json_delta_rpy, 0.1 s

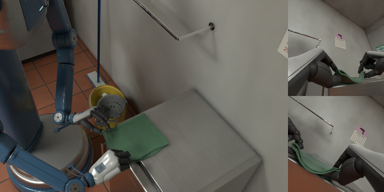R 658 -320 890, 54 62 -57, 40 40 82, 0, tips 22 49 177, 23 76 179, 9 62 106, -14 57 93, -30 56 85. L 528 -192 883, 91 -33 -26, -38 -37 -85, 0, tips 22 -51 177, 23 -81 179, 9 -62 106, -14 -57 94, -31 -55 84. Camera 846 -1044 2176, -11 65 -75, 98 22 4

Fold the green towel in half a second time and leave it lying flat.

{"right": {"position": {"x": -1.0, "y": -1.2, "z": -1.2}, "thumb": {"thumb_x": 0.1, "thumb_y": 1.2, "thumb_z": -0.9}, "index": {"index_x": 0.3, "index_y": -0.7, "index_z": -0.9}}, "left": {"position": {"x": -0.2, "y": 0.1, "z": -0.6}, "thumb": {"thumb_x": 0.1, "thumb_y": -1.7, "thumb_z": 0.1}, "index": {"index_x": 0.2, "index_y": 1.7, "index_z": 0.1}}}
